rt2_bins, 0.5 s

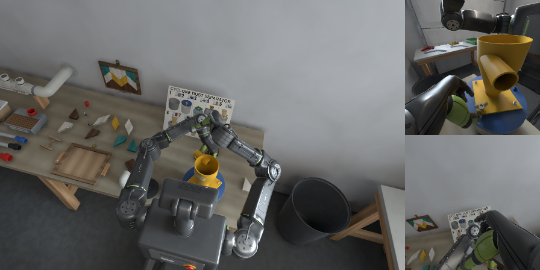R 473 54 492, 27 72 -64, 94 -35 0, 72, tips 15 -12 123, 15 105 124, 6 44 77, -10 40 67, -21 39 59. L 434 0 212, -56 9 -82, 29 95 -9, 22, tips 15 -21 124, 15 -73 125, 6 -43 74, -10 -40 66, -21 -40 59. Base. Camera -229 -60 1314, 60 8 -80, 23 -97 7

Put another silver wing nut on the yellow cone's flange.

0 133 120 120 127 128 122 89 128 134 129 128 121 129 128 128 128 128 128 128 128 128 128 132 137 133 128 128 128 196 128 128 128 128 128 128 128 128 128 128 128 128 128 128 128 128 128 128
